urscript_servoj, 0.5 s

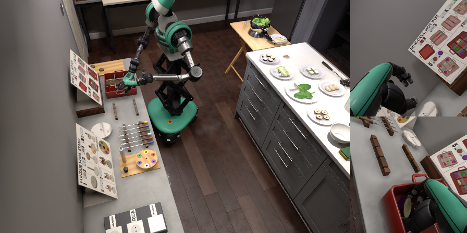R joints 30 6 -61 92 6 -66 33, 425 128 37, 4 2 -100, 85 52 5, 30, tips 15 15 124, 15 75 126, 6 44 65, -10 42 57, -22 41 52. L joints -9 58 6 114 42 -19 3, 541 348 234, 67 0 -74, -70 34 -63, 31, tips 15 -24 124, 23 -70 125, 6 -70 125, -10 -40 66, -22 -38 59. Torso joints 331. Base. Camera 768 1719 1435, -29 -61 -74, -90 43 0
servoj([0.5178, 0.1095, -1.0591, 1.6047, 0.1008, -1.1436, 0.5838]) # right
rq_move(175) # right
set_thumb([0.015, 0.015, 0.124]) # right
set_index([0.015, 0.075, 0.126]) # right
set_middle([0.006, 0.044, 0.065]) # right
set_ring([-0.010, 0.042, 0.057]) # right
set_little([-0.022, 0.041, 0.052]) # right
servoj([-0.1604, 1.0086, 0.1052, 1.9920, 0.7376, -0.3360, 0.0437]) # left
rq_move(173) # left
set_thumb([0.015, -0.024, 0.124]) # left
set_index([0.023, -0.070, 0.125]) # left
set_middle([0.006, -0.070, 0.125]) # left
set_ring([-0.010, -0.040, 0.066]) # left
set_little([-0.022, -0.038, 0.059]) # left
set_torso([0.331])
set_base([0.000, 0.000, 0.0000])

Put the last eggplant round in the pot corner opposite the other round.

servoj([0.5167, 0.1125, -1.0582, 1.6102, 0.1017, -1.1455, 0.5834]) # right
rq_move(163) # right
set_thumb([0.014, 0.011, 0.124]) # right
set_index([0.016, 0.077, 0.126]) # right
set_middle([0.006, 0.044, 0.064]) # right
set_ring([-0.011, 0.042, 0.057]) # right
set_little([-0.021, 0.041, 0.052]) # right
servoj([-0.1611, 1.0081, 0.1060, 1.9928, 0.7370, -0.3365, 0.0438]) # left
rq_move(172) # left
set_middle([0.006, -0.069, 0.125]) # left
set_little([-0.021, -0.038, 0.059]) # left
set_base([0.000, 0.000, 0.0001])
